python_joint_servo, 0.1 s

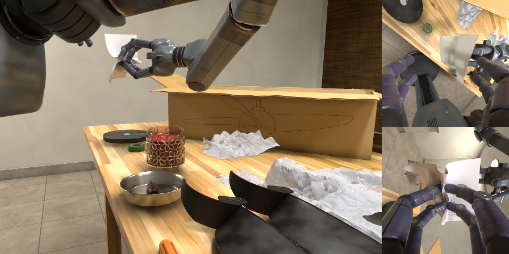R joints -24 104 -1 128 18 51 56, 480 -83 327, 3 100 -2, 1 2 100, 0, tips 22 -11 174, 22 7 172, -22 10 174, -22 -8 173. L joints 146 48 -109 119 143 -72 155, 479 14 418, 0 -42 -91, 0 -91 42, 129, tips 22 74 176, 22 -74 176, -22 -74 176, -22 74 176. Torso joints 540. Camera -379 -660 296, 91 38 -18, 39 -92 0
right.servo_j([-0.413, 1.812, -0.011, 2.240, 0.309, 0.887, 0.969])
right.gripper.move(0.000)
right.move_thumb(0.022, -0.011, 0.174)
right.move_index(0.022, 0.007, 0.172)
right.move_middle(-0.022, 0.010, 0.174)
right.move_ring(-0.022, -0.008, 0.173)
left.servo_j([2.540, 0.834, -1.911, 2.072, 2.493, -1.248, 2.698])
left.gripper.move(0.129)
left.move_thumb(0.022, 0.074, 0.176)
left.move_index(0.022, -0.074, 0.176)
left.move_middle(-0.022, -0.074, 0.176)
left.move_ring(-0.022, 0.074, 0.176)
torso.move(0.540)

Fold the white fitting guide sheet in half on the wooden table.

right.servo_j([-0.548, 1.879, 0.117, 2.247, 0.399, 0.888, 0.887])
right.move_thumb(0.022, 0.005, 0.166)
right.move_index(0.022, -0.014, 0.161)
right.move_middle(-0.022, -0.013, 0.162)
right.move_ring(-0.022, 0.014, 0.161)
left.servo_j([2.539, 0.834, -1.911, 2.073, 2.493, -1.247, 2.698])
left.gripper.move(0.130)
left.move_index(0.022, -0.075, 0.176)
left.move_middle(-0.022, -0.075, 0.176)
left.move_ring(-0.022, 0.075, 0.176)
